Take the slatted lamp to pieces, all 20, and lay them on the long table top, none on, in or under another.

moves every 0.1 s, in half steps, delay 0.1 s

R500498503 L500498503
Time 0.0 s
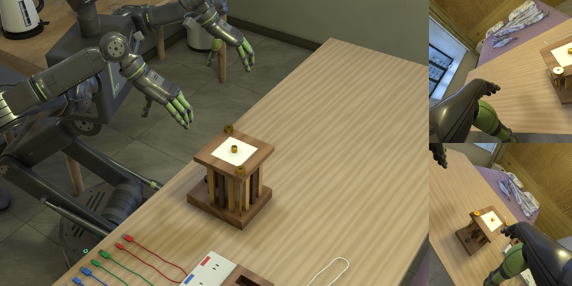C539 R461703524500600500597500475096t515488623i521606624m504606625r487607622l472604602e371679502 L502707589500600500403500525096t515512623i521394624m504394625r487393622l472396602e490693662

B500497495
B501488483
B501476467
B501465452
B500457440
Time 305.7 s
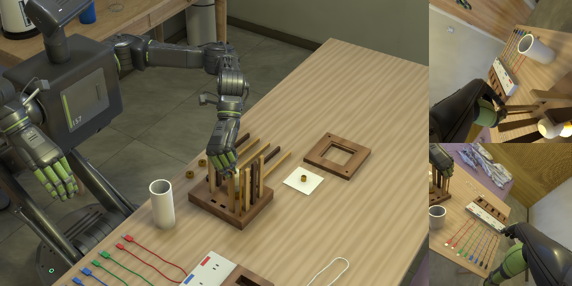C539 R403703468500600500580500440096t515488623i521606624m504606625r487607622l472604602e310679482 L500734505535590473561500579000t515462624i516445625m507456570r490459561l479460556e495712606

Lm500500497r500500497l500500498
L502494504
L502488504m500500497r500499497l500499498
L499480503
L499476503m500500497l500499498
L499472503e497480499
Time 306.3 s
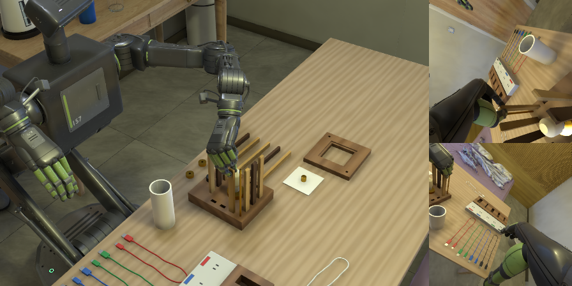C539 R403703468500600500580500440096t515488623i521606624m504606625r487607622l472604602e310679482 L500732505535590473561500579000t515462624i516445625m507456565r490459557l479459552e495711606

L500468504m500499498r499499499l500499499
L500460504
L500450504
L500430504
L500412504
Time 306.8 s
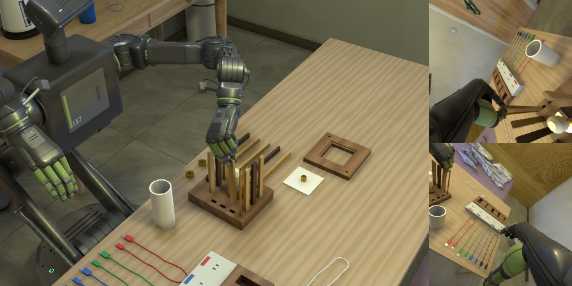C539 R403703468500600500580500440096t515488623i521606624m504606625r487607622l472604602e311679482 L500723505535590473561500579000t515462624i516445625m507455563r490458556l478458551e494705604

L502404510500490500500
L505406517500478500500e484438498
L512428530500470500500
L521454541500468500500
L533478554500466500500
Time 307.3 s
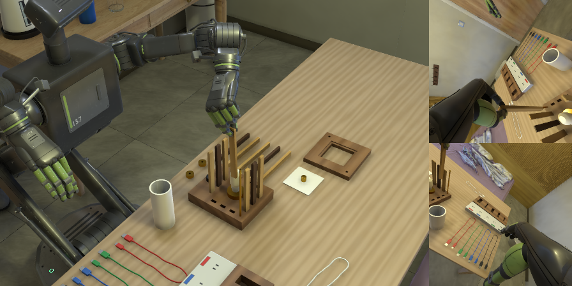C539 R403703468500600500580500440096t515488623i521606624m504606625r487607622l472604602e311679482 L502701508538590478550500586000t515462624i516445625m507455563r490458556l478458551e490692603

L535492559499466498500
L538500562500464500500
L537502563500464500500e507494553
L538506562500466504500
L538510562500466511500
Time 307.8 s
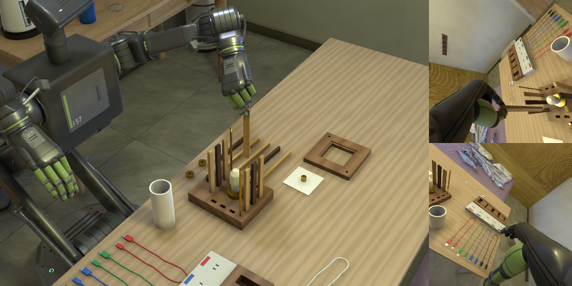C539 R403703468500600500580500440096t515488623i521606624m504606625r487607622l472604602e311679482 L512698524543590491520500598000t515462624i516445625m507455563r490458556l478458551e493690617

L538516562499468513500
L541518563499468513500
L539520564500468515500
L537520563500468515500e500506543
L532522562500468515500
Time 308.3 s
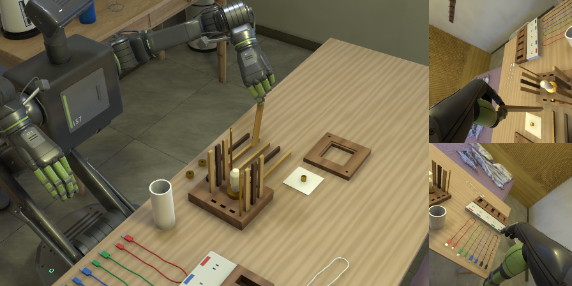C539 R403703468500600500580500440096t515488623i521606624m504606625r487607622l472604602e311679482 L522703541533594502489501599000t515462624i516445625m507455563r490458556l478458551e494693629

L526524563498470516500
L515532563493472520500
L504540561488476524500
L495542561486478525500
L489544563486478525500
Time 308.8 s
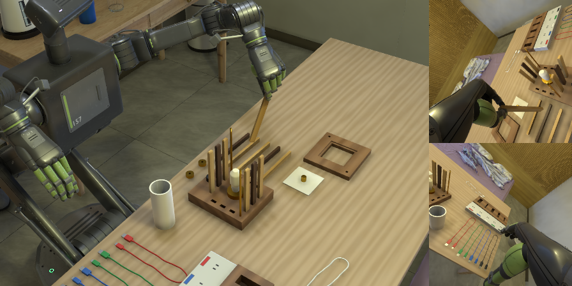C539 R403703468500600500580500440096t515488623i521606624m504606625r487607622l472604602e311679482 L527712557514599504462502593000t515462624i516445625m507455563r490458556l478458551e494698643

L489546563486478525500t503484494r500499500
L491546562486480525500
L491546562486480525500
L488546559486478525500
L482548557485478526500
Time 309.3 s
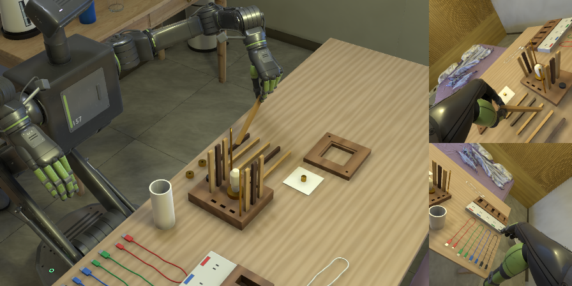C539 R403703469500600500580500440096t515488623i521606624m504606625r487607622l472604602e311679482 L523725573492599492444502583000t515462624i516445625m507455563r490457556l478458551e489708662

L474550554484480524500
L469552550481482523500
L463552548479482522500
L459554547479482522500
L458556545479482522500
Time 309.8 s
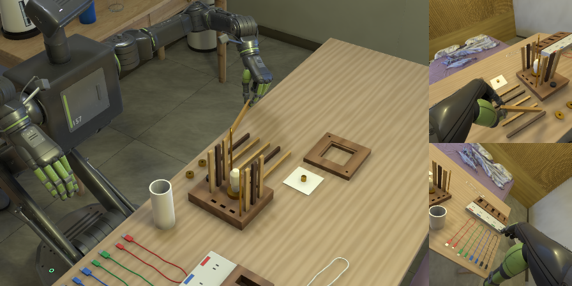C539 R403703469500600500580500440096t515488623i521606624m504606625r487607622l472604602e311679482 L516739587474592472429501571000t515462624i516445625m507455563r490457556l478458551e475714682

L463556541479482522500
L468556537480484519500
L479550524487490512500
L490544513
L497534503e497506503
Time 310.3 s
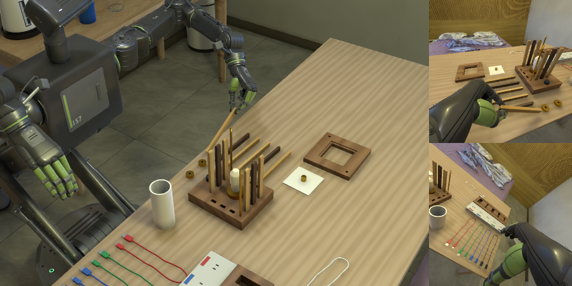C539 R402703469500600500580500440096t515488623i521606624m504606625r487607622l472604602e311679482 L506753597465580452419500559000t515462624i516445625m507455563r490457556l478458551e459714695

L500528500500500500500
L506528504
L511534511
L512538513
L510542513
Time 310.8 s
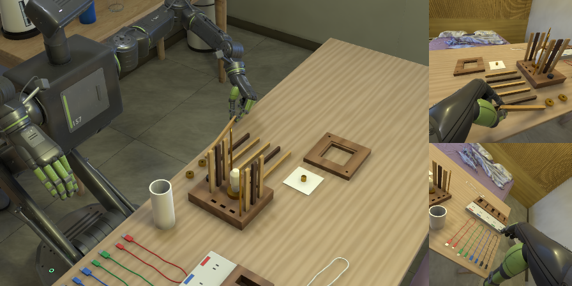C539 R403703469500600500580500440096t515488623i521606624m504606625r487607622l472604602e311680482 L507762598464580452419500559000t515462624i516445625m507455563r490457556l478458551e458714695

L508544510
L507542506500500500500
L504534505
L502528504
L501516502
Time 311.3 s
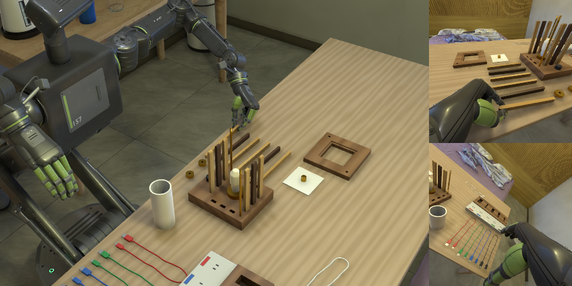C539 R403703469500600500580500440096t515488623i521606624m504606625r487607622l472604602e311680482 L508773601464580452419500559000t515462624i516445625m507455563r490457556l478458551e460715694

L500508500
hold
hold
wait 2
L501500497
L502500495
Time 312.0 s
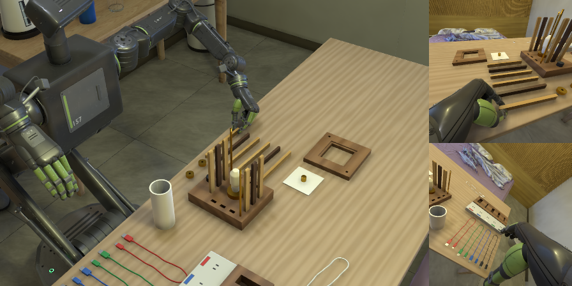C539 R403703469500600500580500440096t515488623i521606624m504606625r487607622l472604602e311680482 L508776601464580452419500559000t515462624i516445625m507455563r490457556l478458551e460715694

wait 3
Lt501492497i501508497
Lt499500500i500501500
Lt500502500i500498500
Lt501504500i500496500
Lt500507500i499493500m500500502r500501502l500501501
Li499493500m500503504r500501504l501503503
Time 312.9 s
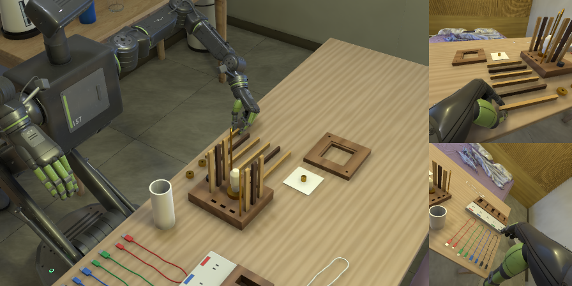C539 R403703469500600500580500440096t515488623i521606624m504606625r487607622l472604602e311680482 L509776601464580452419500559001t515465624i516443625m507455563r490457556l478458551e461715694

Lm500500505l500501504
Lt500501500m500502505r500501506l500501503
L499496498t500502500i499498500m499500507l500499504
L499488498i500499500r500501505l501501504
L500474500i500499500m500499504r500500502l501501504
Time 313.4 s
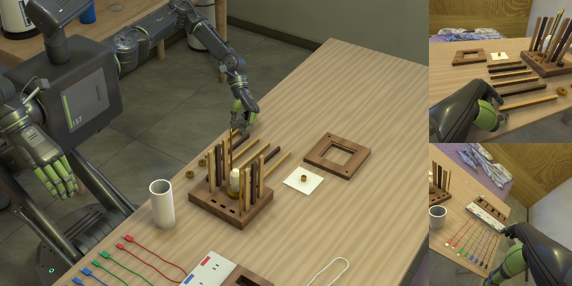C539 R403703469500600500580500440096t515488623i521606624m504606625r487607622l472604602e311680482 L509776601464580452419500559010t515471624i515435625m507457570r490459563l478460556e461715694

L500460500r500500502
L500462500
Lm500500501
hold
L499500498
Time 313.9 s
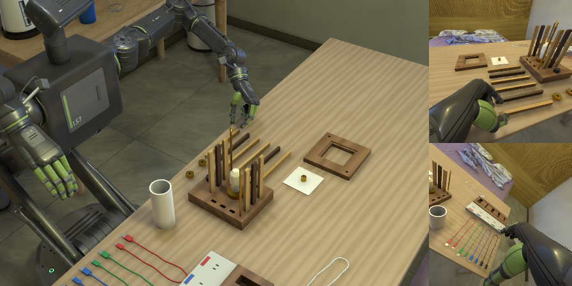C539 R403703469500600500580500440096t515488623i521606624m504606625r487607622l472604602e311680482 L509768601465580452419500559012t515472624i515434625m507457574r490459566l479461559e459714695

hold
L499488492502500499500
L499472483507500495500
L500450468513502490500
L499426455518502486500
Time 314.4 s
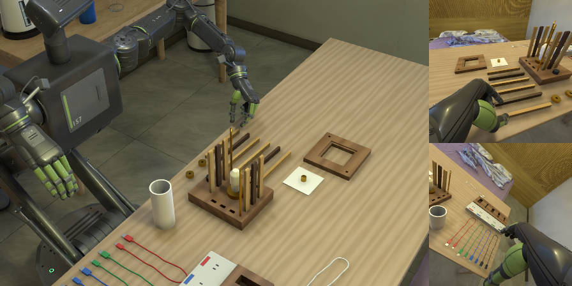C539 R403703469500600500580500440096t515488623i521606624m504606625r487607622l472604602e311680482 L508765599466582454419500559012t515472624i515434625m507457574r490459566l479461559e459714695

L499414451522500485500
L500412446523500482500
L501418439523500482500e569496441
L500424431525500481500
Re500500500 L499430423525502481500e582478406
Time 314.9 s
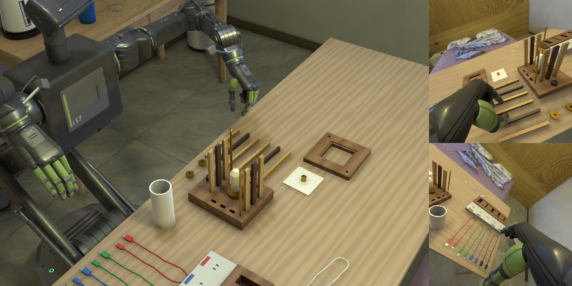C539 R403702469500600500580500440096t515488623i521606624m504606625r487607622l472604602e311679482 L509743585480594473420500560012t515472624i515434625m507457574r490459566l479461559e472715685

L497434419525502483500
L497434419527500480500
L496436417527500480500
L497438419525502481500e539442378
L493442421525502481500
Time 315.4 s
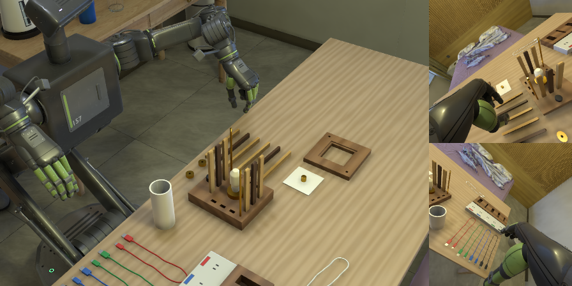C539 R403703468500600500580500440096t515488623i521606624m504606625r487607622l472604602e311679482 L509726564497600496420500560012t515472624i515434625m507457574r490459566l479461559e492706656

L486452424526502479500
L475472428528500478500
L464490433528500478500
L454502437528502478500e482456399
L454516445526502479500e472452412
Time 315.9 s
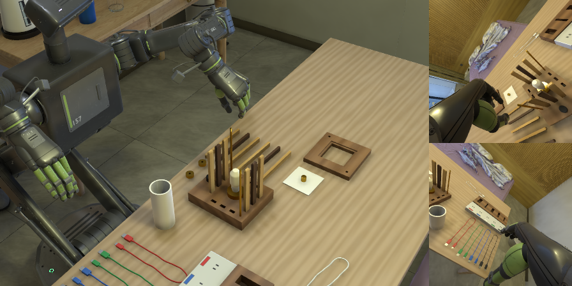C539 R403703468500600500580500440096t515488623i521606624m504606625r487607622l472604602e311679482 L503717545516596521421499561012t515472624i515434625m507457574r490459566l479461559e494692624

L461532453521500483500e471462425
L474540469514500488500e478476451
L489544489
L498536501e501504497
hold
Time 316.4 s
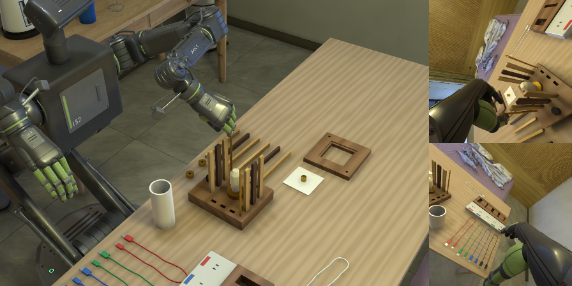C539 R403703468500600500580500440096t515488623i521606624m504606625r487607622l472604602e311679482 L496727536527590535421500561012t515472624i515434625m507457574r490459566l479461559e488684608

hold
hold
L499498503
L501504502
L502516504
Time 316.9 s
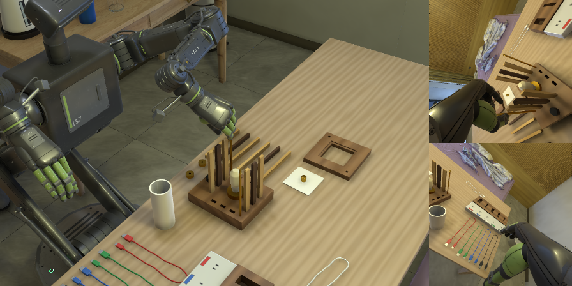C539 R403703468500600500580500440096t515488623i521606624m504606625r487607622l472604602e311679482 L496728536527590535421500561012t515472624i515434625m507457574r490459566l479461559e489684608

L502522504t500497500i500503500
L501522502t501492498i501508498m500500498r500500498l500500499
L501518502t500498500i500502500m499500500r500501500l500499500
L501516502t501494499i501506499m500500499r500500499l500500499
L501510502t500501500i500499500m500500501r500500501l500500501
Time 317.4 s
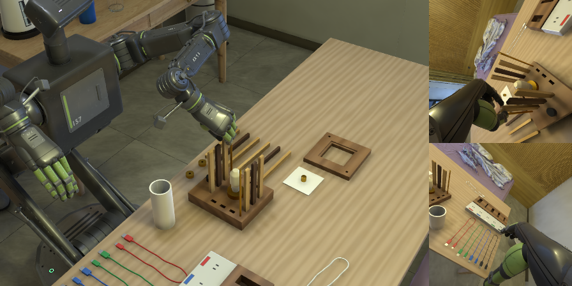C539 R403703468500600500580500440096t515488623i521606624m504606625r487607622l472604602e311679482 L497733536527590535421500561005t515468624i516439625m506457573r490460565l479461559e490687607

Lt501493498i501507498m500500499r500500499l500500499
Lt499500500i499500500m500500501r500500501l501500500
Lt500495499i500505499m500500498r500500498l501500498
Lt499503501i499497501m500500501r500500501l500500501
Lt500496499i500504499m500500499r500500499l500500499
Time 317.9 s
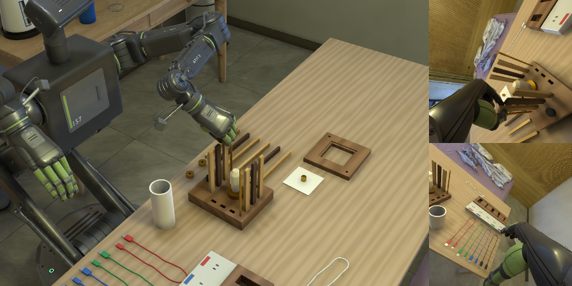C539 R403703468500600500580500440096t515488623i521606624m504606625r487607622l472604602e311679482 L497735536527590535421500561000t515464623i516443624m506457573r490460565l479461558e490687607

Lt501490497i502510497m500500497r500500497l500500498
Lt501487496i502513495r500500497
Lt501488496m500500497r500500497l501499497
Lt501488496i502511496m500500497r500500497
Lm500500497l501499498
Li502511496m500500497r500499497l500500498
